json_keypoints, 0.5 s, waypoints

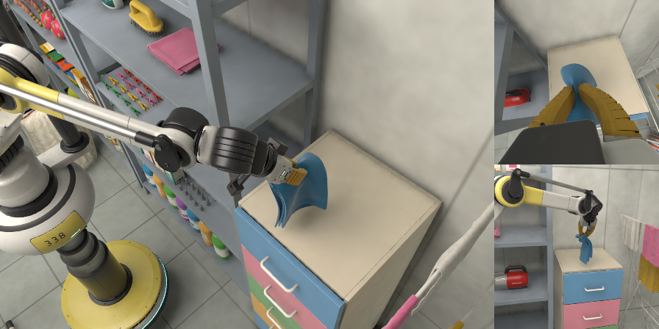R 640 496 1207, 0 61 -79, 100 0 0, 8. Camera 1016 84 1927, -51 37 -78, 67 74 -8
{"arm": {"points": [639.5, 422.7, 1301.5, 625.7, 496.4, 1206.8, 653.5, 496.3, 1206.8]}}

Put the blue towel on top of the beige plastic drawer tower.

{"arm": {"points": [600.8, 427.5, 1298.0, 586.6, 500.9, 1203.1, 614.0, 501.0, 1203.1]}}
